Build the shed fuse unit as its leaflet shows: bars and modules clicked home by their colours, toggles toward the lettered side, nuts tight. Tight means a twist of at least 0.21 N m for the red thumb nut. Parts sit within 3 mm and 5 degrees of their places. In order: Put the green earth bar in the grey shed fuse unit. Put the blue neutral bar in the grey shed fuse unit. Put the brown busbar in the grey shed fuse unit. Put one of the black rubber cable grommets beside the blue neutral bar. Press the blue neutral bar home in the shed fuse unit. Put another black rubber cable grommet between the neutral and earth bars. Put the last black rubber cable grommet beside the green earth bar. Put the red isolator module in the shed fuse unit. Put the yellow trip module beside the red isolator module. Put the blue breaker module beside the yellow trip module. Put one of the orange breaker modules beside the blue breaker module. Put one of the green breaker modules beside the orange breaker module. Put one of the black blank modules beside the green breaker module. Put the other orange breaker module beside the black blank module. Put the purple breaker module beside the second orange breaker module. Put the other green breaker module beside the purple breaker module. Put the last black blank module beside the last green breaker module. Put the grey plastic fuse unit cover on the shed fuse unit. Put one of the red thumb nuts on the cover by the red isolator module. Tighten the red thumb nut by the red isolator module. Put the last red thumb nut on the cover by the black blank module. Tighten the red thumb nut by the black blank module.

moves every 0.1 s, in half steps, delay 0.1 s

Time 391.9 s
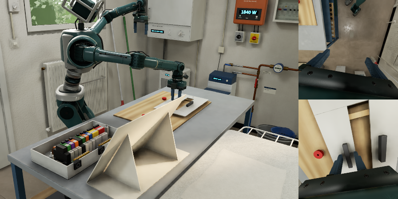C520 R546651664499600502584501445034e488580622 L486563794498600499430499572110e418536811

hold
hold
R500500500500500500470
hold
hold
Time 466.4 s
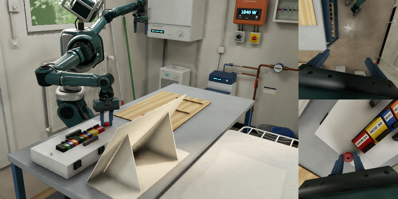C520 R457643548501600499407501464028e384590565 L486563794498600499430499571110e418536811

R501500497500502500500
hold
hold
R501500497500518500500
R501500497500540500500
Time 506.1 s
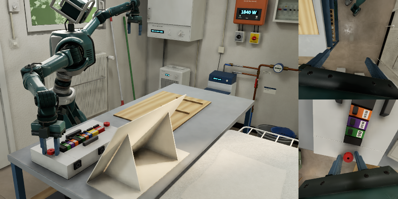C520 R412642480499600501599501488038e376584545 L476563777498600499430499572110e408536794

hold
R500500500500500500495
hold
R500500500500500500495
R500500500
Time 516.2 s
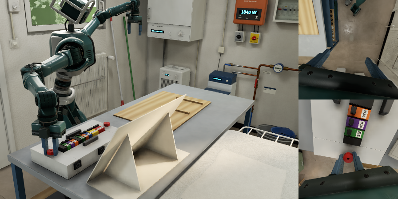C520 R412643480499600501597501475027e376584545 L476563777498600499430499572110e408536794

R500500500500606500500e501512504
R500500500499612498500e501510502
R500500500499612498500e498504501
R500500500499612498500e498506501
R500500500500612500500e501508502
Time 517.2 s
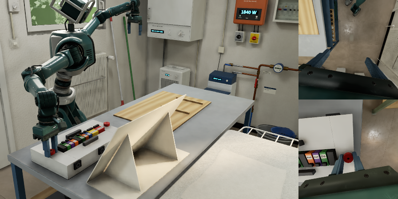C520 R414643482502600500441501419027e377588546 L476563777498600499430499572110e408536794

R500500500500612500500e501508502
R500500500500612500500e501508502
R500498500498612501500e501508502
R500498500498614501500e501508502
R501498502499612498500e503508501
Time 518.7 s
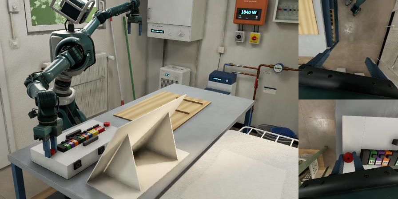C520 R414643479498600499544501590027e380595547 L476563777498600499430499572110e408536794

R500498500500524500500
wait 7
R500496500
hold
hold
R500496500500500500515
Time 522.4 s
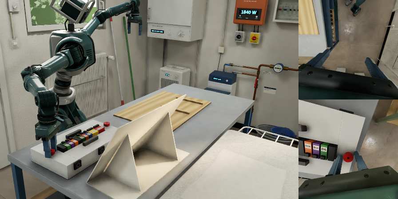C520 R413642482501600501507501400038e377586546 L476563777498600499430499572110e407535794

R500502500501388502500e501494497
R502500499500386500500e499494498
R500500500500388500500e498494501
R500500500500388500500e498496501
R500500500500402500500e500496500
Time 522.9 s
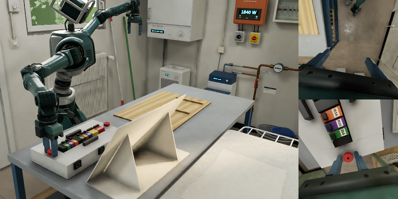C520 R412642480500600501588501453038e376584546 L476563777498600499430499572110e408536794

R500500500501422502500e501498502
R500500500501450502500
R500500500500476500500
hold
hold
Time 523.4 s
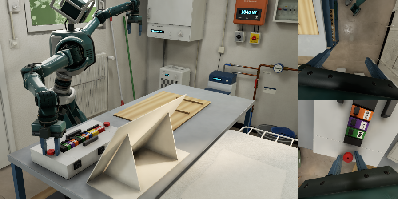C520 R412642480499600501600501491038e376584546 L476563777498600499430499572110e408536794

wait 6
R500502500
hold
hold
hold
R500500500500500500474
hold
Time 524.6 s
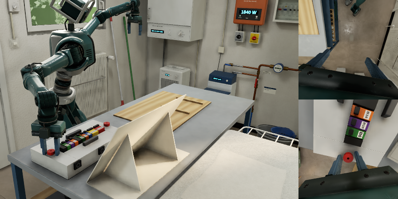C520 R412643480499600501600501491038e376584546 L476563777498600499430499572110e408536794

hold
hold
hold
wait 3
R500500500500510500500
R500500500500530500500
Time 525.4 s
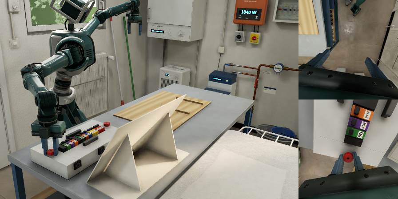C520 R412643480499600501600501490028e376584546 L476563777498600499430499572110e408536794

R500500500500554500500
R500500500500576500500e500504500
R500500500500590500500e502508499
R500500500500596500500e501508502
R500500500500598500500e501504502
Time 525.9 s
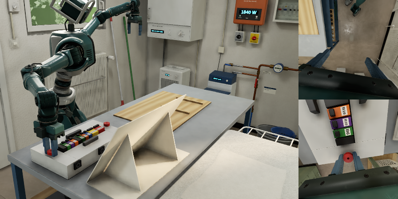C520 R412643481500600501576501435028e377585546 L476563777498600499430499572110e408536794

R500500500500598500500e501504502
R500500500500596500500e501506502
R500500500499596498500e500506500
R500500500499598498500e498506501
R500500500500598500500e499506503
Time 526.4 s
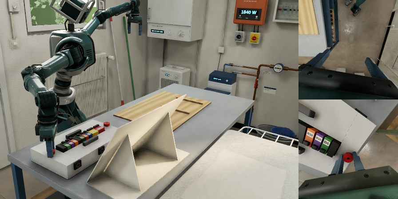C520 R413643482501600501499501400028e377586546 L476563777498600499430499572110e408536794

R500500500500596500500e500506500
R500500500498596501500e501506502
R500500500498596501500e501506502
R500500500500598500500e501506502
R500500500500598500500e499506503
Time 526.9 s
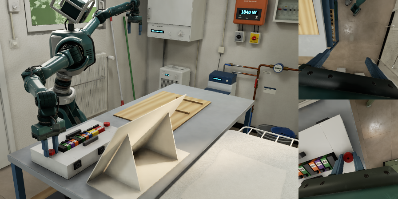C520 R414643482501600500423501436028e377588546 L476563777498600499430499572110e408536794

R500500500498598501500e499508503
R500500500498596501500e501508502
R500500500500598500500e501508502
R500500500500586500500e501506502
R500500500500568500500e501506502
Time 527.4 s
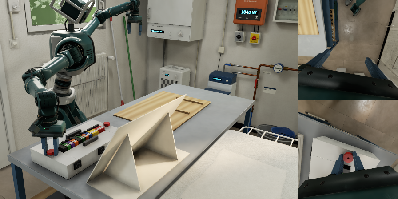C520 R415643481501600498402501518028e378590546 L476563777498600499430499572110e408536794

R500500500500544500500
hold
hold
hold
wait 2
R500500500500516500500
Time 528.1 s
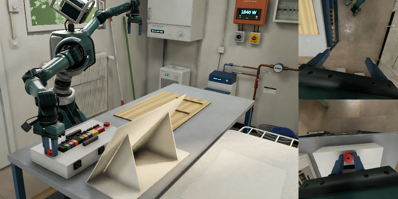C520 R415643480500600498409501542028e378590546 L476563777498600499430499572110e408536794

R500500500500532500500
R500500500500542500500
R500498500500546500500
R500498500500542500500
R500498500498534501500e501508502
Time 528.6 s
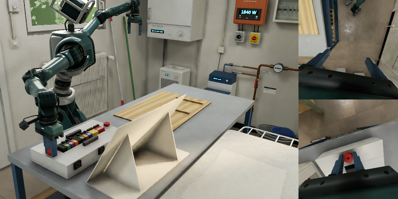C520 R415643480500600498427501569028e378590546 L476563777498600499430499572110e408536794

R500498500498520501500
hold
hold
hold
R500498500499500498500
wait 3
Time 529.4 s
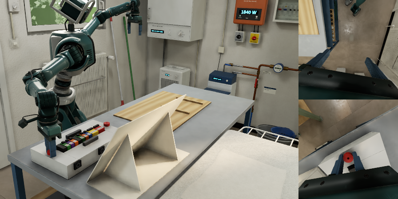C520 R415643480499600498436501577028e378591546 L476563777498600499430499572110e408536794

hold
hold
R500496500
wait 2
R500496500500516500500
R500496500500532500500
R500496500500542500500
R500496500499544498500
R500496500499542498500
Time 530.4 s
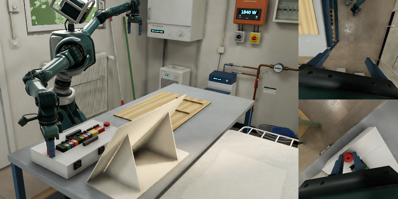C520 R415643479499600498459501591028e378591546 L476563777498600499430499572110e408536794

R500496500500536500500e503508503
R500496500498522501500
hold
hold
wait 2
R500496500500516500500
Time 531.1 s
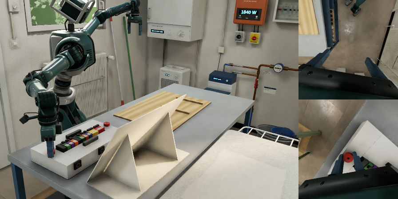C520 R415643479499600498474501597028e378593546 L476563777498600499430499572110e408536794

R500496500500532500500
R500496500500544500500
R500496500500548500500
R500496500499544498500
R500496500499536498500
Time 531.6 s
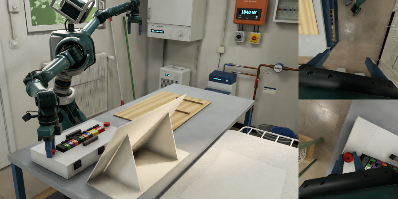C520 R414643479498600499505501600028e379593547 L476563777498600499430499572110e408536794

R500496500500522500500
hold
hold
hold
hold
R500498500500504500500e503508501
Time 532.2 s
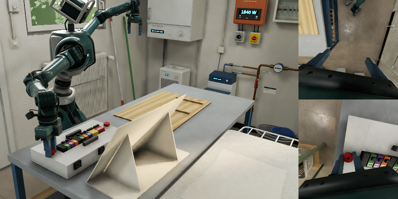C520 R414643479498600499518501598027e379593546 L476563777498600499430499572110e408536794

R500498500500508500500e503508501
R500498500500510500500
R500498500498510501500
R500498500498510501500
hold
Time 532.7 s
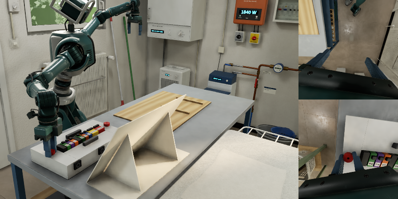C520 R414643479498600499525502597027e379594547 L476563777498600499430499572110e408536794

R500498500500504500500
hold
hold
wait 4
R500498500500500500514
R500498500500500500509
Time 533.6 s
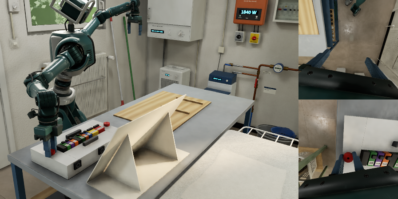C520 R414643479498600499527502596030e379594547 L476563777498600499430499572110e408536794

hold
hold
R500500500500492500500
R500500500500476500500
R498500501500456500500
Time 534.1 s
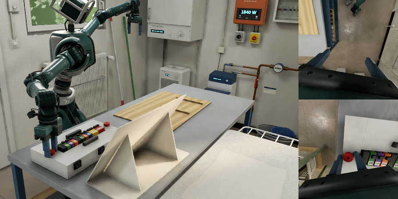C520 R414642479498600499519502598036e379594547 L476563777498600499430499572110e408536794

R498500501500438500500
R500500500500426500500e498496501
R500500500500424500500e500498500
R500502500500432500500
R500502500500446500500
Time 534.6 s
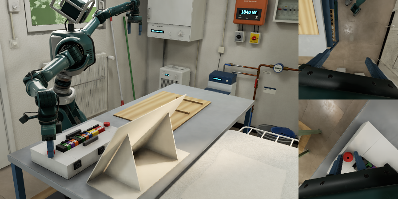C520 R415643479499600498460501592036e378592547 L476563777498600499430499572110e408536794

R502500499500464500500
R502498499
hold
hold
R498500501500500500476
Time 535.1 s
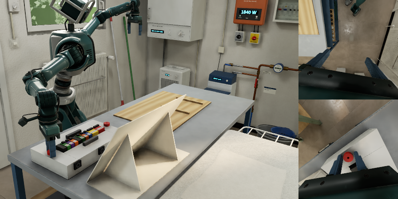C520 R415642479499600498446501584036e378591546 L476563777498600499430499572110e408536794

hold
R500500500
hold
hold
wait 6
R500500500500508500500
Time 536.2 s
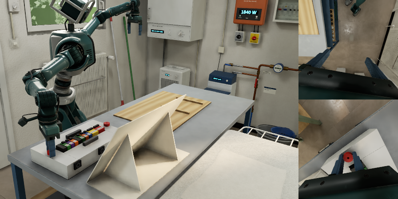C520 R415642479499600498446501584027e378591546 L476563777498600499430499572110e408536794

R500500500500516500500
R500500500500522500500
R500500500500524500500
R500500500500522500500
R500500500500520500500
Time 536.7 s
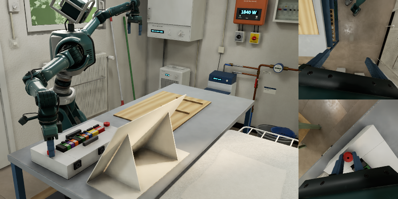C520 R415642479499600498460501592026e378591546 L476563777498600499430499572110e408536794

R500500500500520500500
R500500500500518500500e503508501
hold
hold
hold
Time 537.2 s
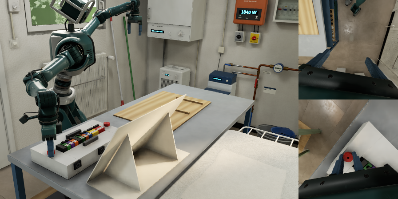C520 R415642479499600498470501595026e378592546 L476563777498600499430499572110e408536794

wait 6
R500502500
hold
hold
R498502501500502500515
R498502501500502500512
hold
R502500499
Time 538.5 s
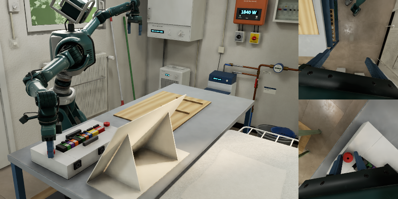C520 R415643479499600498471501596038e378592547 L476563777498600499430499572110e408536794

hold
hold
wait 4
R500494500
R500484500
R500470500
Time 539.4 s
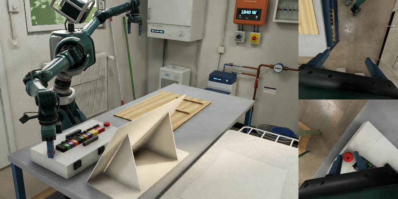C520 R415641479499600498471501596038e378592546 L476563777498600499430499572110e408536794

R500458500
R501452502
R501454502500500500504
R496462506
R487472511500500500514
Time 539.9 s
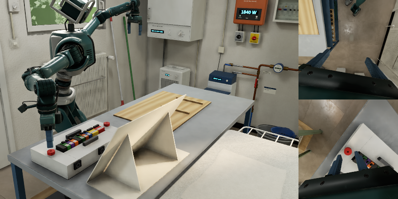C520 R415630480499600498471502596042e377587546 L476563777498600499430499572110e408536794

R474476523
R465474531500500500517e447482518
R455468539e434466523
R450464544500500500520e428458529
R449462547e430458535
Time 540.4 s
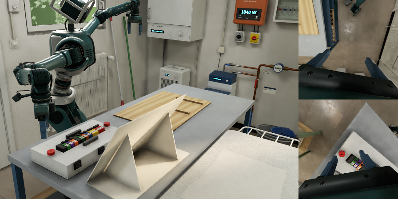C520 R405622488499600497471502596077e363582551 L476563777498600499430499572110e408536794

R451464546502500499520e439464536
R449464547
R449464547502500499516
R455466540
R463472533500500500505e471506526
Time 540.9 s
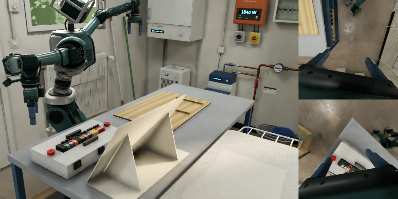C520 R392613500499600498471502596107e349576561 L476563777498600499430499572110e408536794

R475482524e486526514
R486490514e501536502
R494496507e504526499
hold
hold
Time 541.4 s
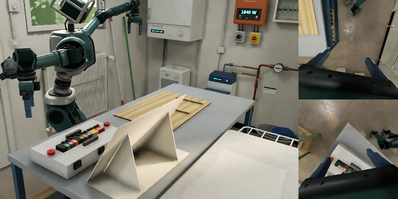C520 R389610504499600498471502596110e347582563 L476563777498600499430499572110e408536794

hold
R500500500
hold
hold
hold
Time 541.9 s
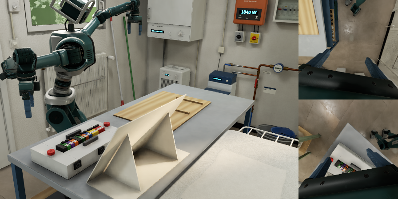C520 R389610504499600498471502596110e347582563 L476563777498600499430499572110e408536794

hold
hold
hold
hold
hold
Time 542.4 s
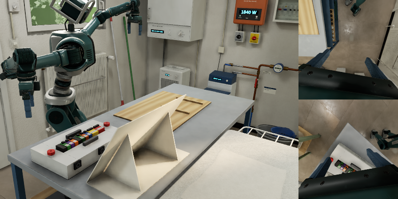C520 R389610504499600498471502596110e347582563 L476563777498600499430499572110e408536794

done
